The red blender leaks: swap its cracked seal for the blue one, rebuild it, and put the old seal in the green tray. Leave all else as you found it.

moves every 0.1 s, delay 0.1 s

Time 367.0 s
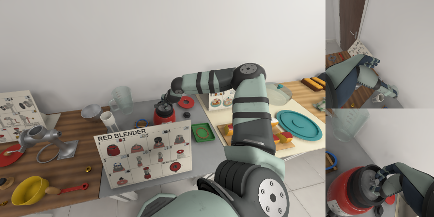C549 R503632375500600501476498597029t513517604i520558605m506559606r492535551e564549329 L390499297542533584589468468081t513510603i518411604m503411605r489410602e400517199 E472549

Rt500499500r500499504
R501497499t500503500
R501487499t500504500
R498477498
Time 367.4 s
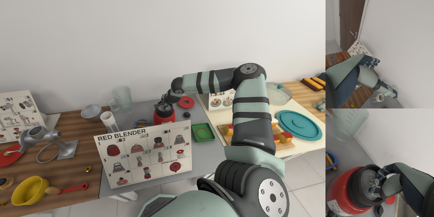C549 R503630375499600502476498597030t513517604i520560605m506560606r492534555e565548329 L390499297542533584589468468081t513510603i518411604m503411605r489410602e400517199 E472549

R486475496500498500500
R472480492500495500500
R459493490499493499500e467497507
R451507489499492500500
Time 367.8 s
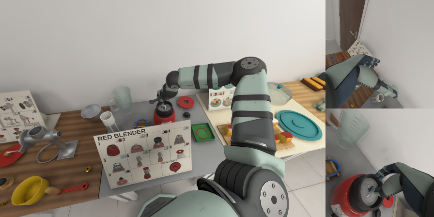C549 R492622373500600501470499596029t513519604i520560605m506560606r492534555e557544329 L390499297542533585589468468081t513510603i518411604m503411605r489410602e399517199 E472549

R451521488499492500500
R455528489500493500500
R461534490500494500500
R467540491500495501500
